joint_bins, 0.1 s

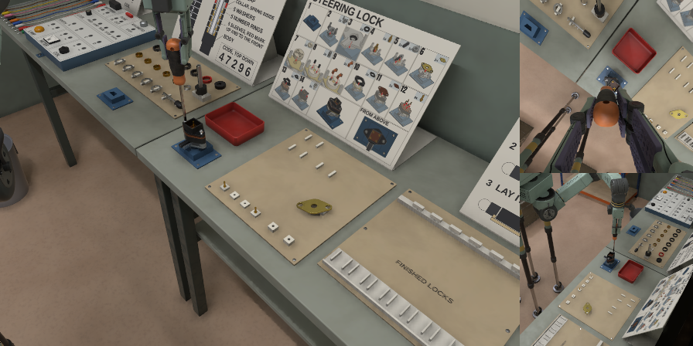R joints -59 118 69 99 59 104 -82, 665 9 251, 0 0 -100, 54 -84 0, 31. Torso joints 600. Base. Camera 154 -678 682, 55 49 -68, 66 -75 0

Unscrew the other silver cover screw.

129 127 127 128 129 129 82 47 128 128 128 128
